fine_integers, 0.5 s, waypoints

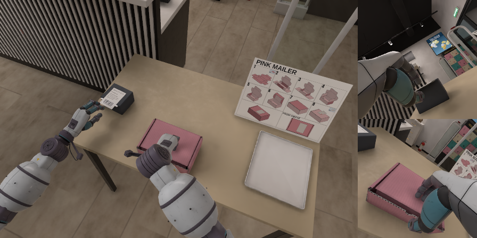R 672 -26 95, 5 0 -100, 100 -2 5, 62, tips 21 16 153, 30 99 155, 6 99 155. L 749 357 81, 86 -10 -50, -50 5 -87, 20, tips 22 -38 153, 29 -79 154, 6 -78 154. Base. Camera 290 -219 993, 52 20 -83, 40 -92 3
67203,-2582,9512,22090,21758,554,6240,2107,1632,15341,3020,9885,15489,597,9939,15461,74939,35720,8141,-15093,16827,-9756,1986,2171,-3799,15325,2946,-7856,15433,554,-7793,15442,0,0,0

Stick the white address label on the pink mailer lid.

67187,-2611,11536,22091,21761,561,6202,2125,1648,15293,3019,9843,15491,600,9907,15461,76039,35687,8042,-15098,16828,-9757,3533,2171,-2999,15325,2946,-8556,15433,554,-8593,15442,16,47,-4
